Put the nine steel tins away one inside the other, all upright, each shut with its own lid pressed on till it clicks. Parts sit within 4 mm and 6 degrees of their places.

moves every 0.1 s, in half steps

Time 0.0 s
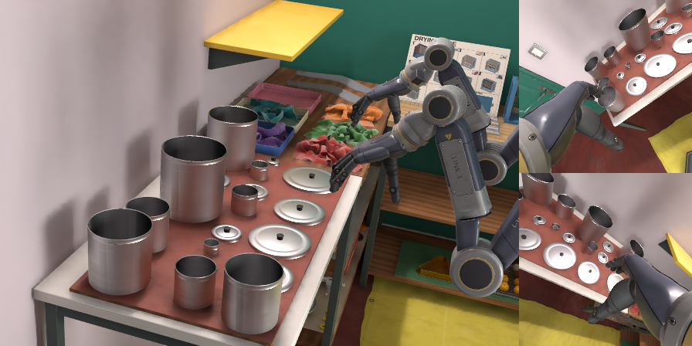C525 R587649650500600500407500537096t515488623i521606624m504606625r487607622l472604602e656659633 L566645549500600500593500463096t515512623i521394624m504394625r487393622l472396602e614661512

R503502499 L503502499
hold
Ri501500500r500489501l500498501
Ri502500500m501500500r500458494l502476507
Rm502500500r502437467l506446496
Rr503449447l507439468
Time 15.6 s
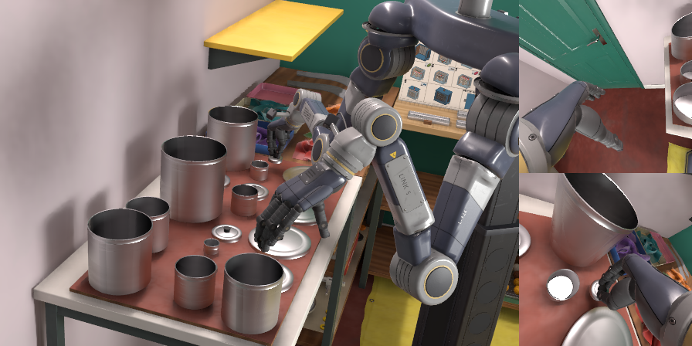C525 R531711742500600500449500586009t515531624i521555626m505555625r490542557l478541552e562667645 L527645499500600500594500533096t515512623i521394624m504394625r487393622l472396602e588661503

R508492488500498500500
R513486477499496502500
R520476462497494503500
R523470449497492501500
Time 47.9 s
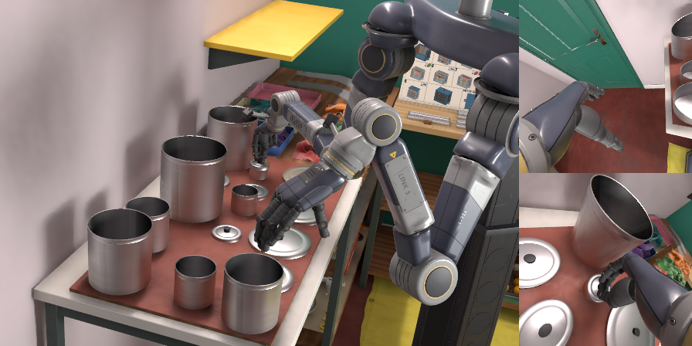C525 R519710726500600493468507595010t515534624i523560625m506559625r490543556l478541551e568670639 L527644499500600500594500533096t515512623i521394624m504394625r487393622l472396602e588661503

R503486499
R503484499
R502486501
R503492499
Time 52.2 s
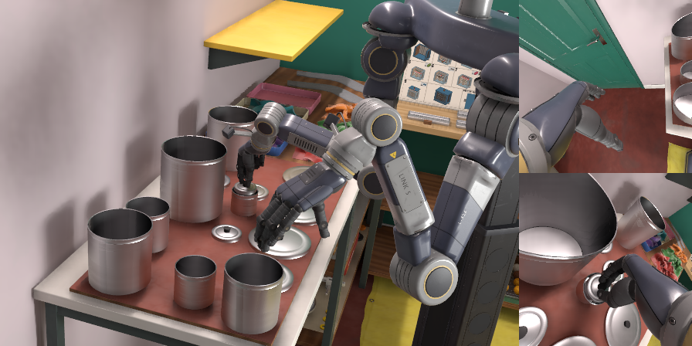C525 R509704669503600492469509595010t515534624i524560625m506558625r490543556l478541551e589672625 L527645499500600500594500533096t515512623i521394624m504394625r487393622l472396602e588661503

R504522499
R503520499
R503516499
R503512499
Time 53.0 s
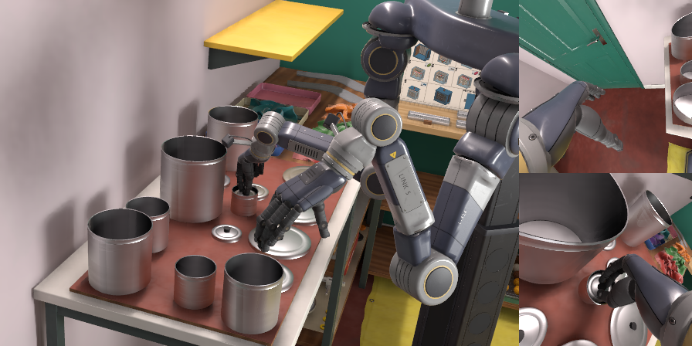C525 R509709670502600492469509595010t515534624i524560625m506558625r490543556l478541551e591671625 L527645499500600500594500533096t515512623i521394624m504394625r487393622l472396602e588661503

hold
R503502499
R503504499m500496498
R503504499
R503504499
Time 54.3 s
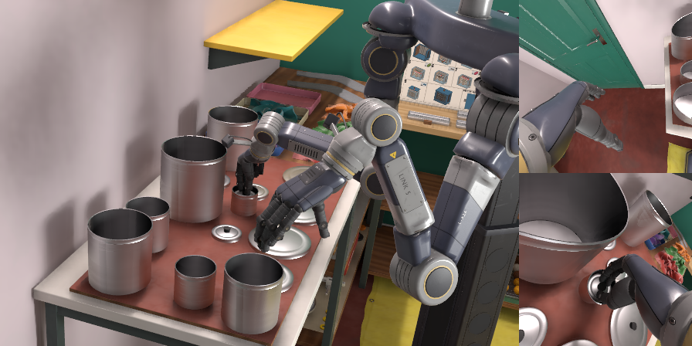C525 R509709669503600492469509595017t515530625i524564625m506562625r490543556l478541551e591672625 L527645499500600500594500533096t515512623i521394624m504394625r487393622l472396602e588661503

R503486499m500508500r500500504l500498505
R503480499i500502500m501506500r500499504
R503476499m501501500r500497504
R503476499r500498504l501500502
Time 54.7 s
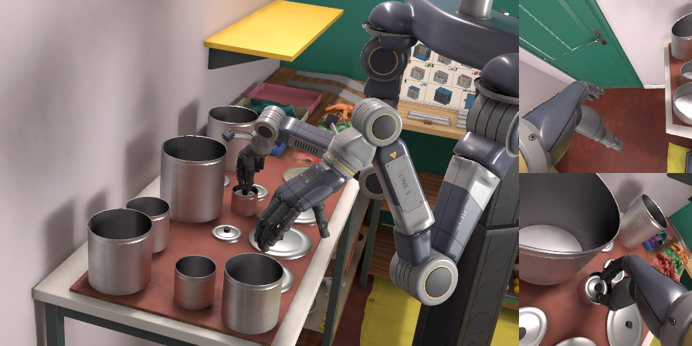C525 R509705669502600492469509595026t515527625i524567625m506568625r490541561l478539555e590672625 L527645499500600500594500533096t515512623i521394624m504394625r487393622l472396602e588661503

R503486499r500499504l501500502
R503496499r500501503
Rr500500502l500500502
Rr500500502l500500502
R501500496
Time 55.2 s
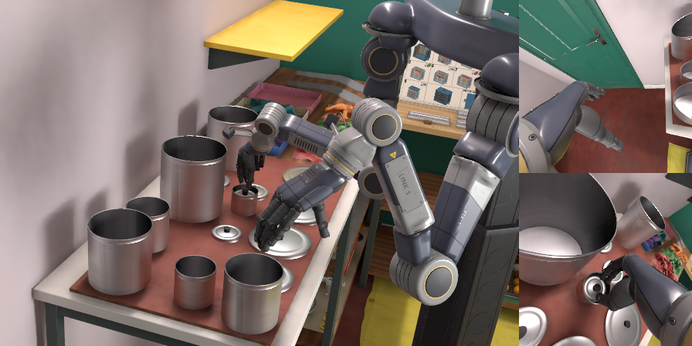C525 R509703669502600492469509595026t515526625i524567625m507568625r490540566l478539559e589672625 L527645499500600500594500533096t515512623i521394624m504394625r487393622l472396602e588661503

R500498487502498501500
R500496477504496501500
R496496463506494502500
R492496450506494502500
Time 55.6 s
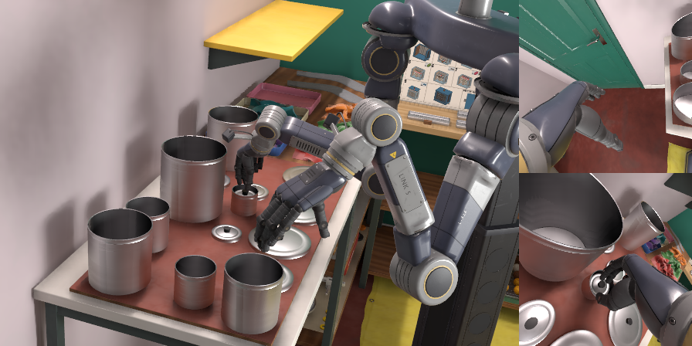C525 R508702665502600494466506594026t515526625i524567625m507568625r490541566l478539559e591671625 L527645499500600500594500533096t515512623i521394624m504394625r487393622l472396602e588661503

R490500439506490502500
R486504431506488502500
R483512428506484502500
R483522430504482501500
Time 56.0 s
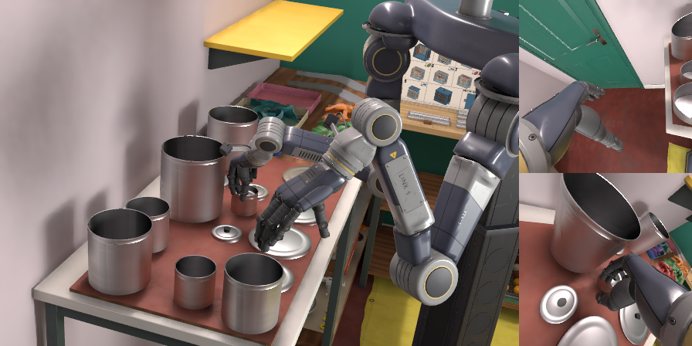C525 R504704649501600499456501590026t515526625i524567625m507568625r490541566l478539559e593671627 L527645499500600500594500533096t515512623i521394624m504394625r487393622l472396602e588661503

R483530434502484501500
R484536439502488501500
R484538450
R486536461499498502500
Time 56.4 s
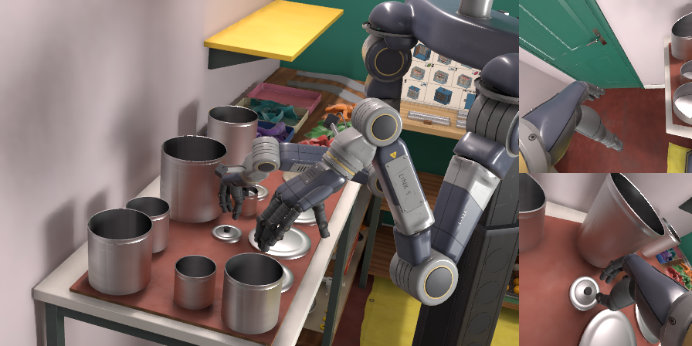C525 R500712637501600501450500586025t515526625i524567625m507568625r490541566l478539559e591671628 L527645499500600500594500533096t515512623i521394624m504394625r487393622l472396602e588661503

R493530472
R496522482
R499512491
R501504496
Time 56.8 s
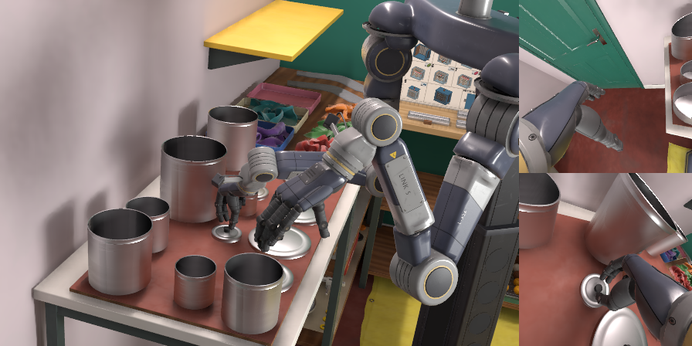C525 R498716634500600500450500586025t515526625i524567625m507568625r490541566l478539559e590672629 L527645499500600500594500533096t515512623i521394624m504394625r487393622l472396602e588661503

hold
hold
R504506501
R502510501
R502510501
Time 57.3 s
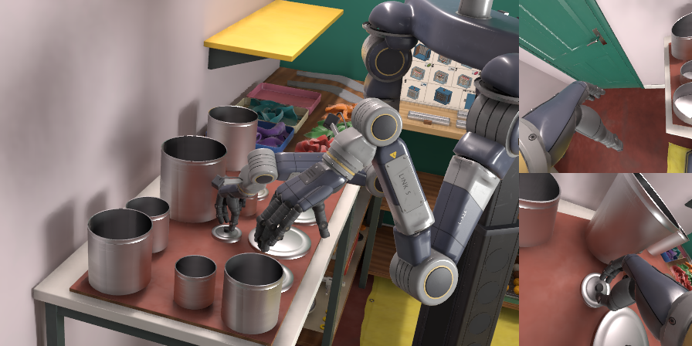C525 R498717634500600500450500586025t515526625i524567625m507568625r490541566l478539559e590672629 L527645499500600500594500533096t515512623i521394624m504394625r487393622l472396602e588661503

R502510501500498500500
R502510501
R503510499
R503510499
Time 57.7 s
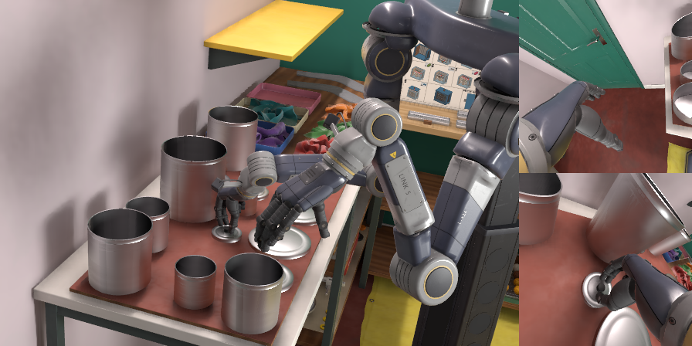C525 R498719634501600500449500586025t515526625i524567625m507568625r490541566l478539559e590672629 L527645499500600500594500533096t515512623i521394624m504394625r487393622l472396602e588661503

R503508499
R502504501
R502504501
hold
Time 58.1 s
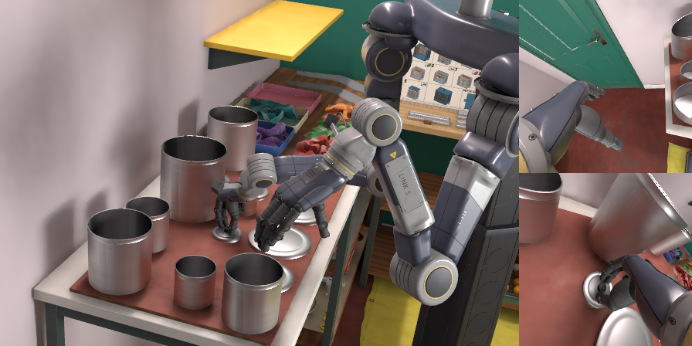C525 R498720634500600500449500586025t515526625i524567625m507568625r490541566l478539559e590672629 L527645499500600500594500533096t515512623i521394624m504394625r487393622l472396602e588661503

hold
Rt500505500i500497500m500496500
Rt500506500i500496500
Rm500495500
Rt500505500i500496500m500495500
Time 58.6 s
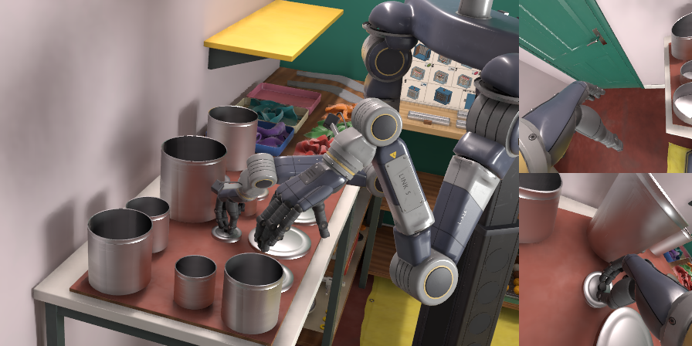C525 R498720634500600500449500586017t515531625i524563625m507564625r490541566l478539559e590672629 L527645499500600500594500533096t515512623i521394624m504394625r487393622l472396602e588661503

Rt500505500i500496500m500495500
Rt500503500i500496500m500495500
Rt500503499i500499500m500499500
Rt500509497i499498499m499497498r500500498l500500499
Rt501515495i499496498m499495497r500500497l501500497
Rt501515495i499494498m499493497
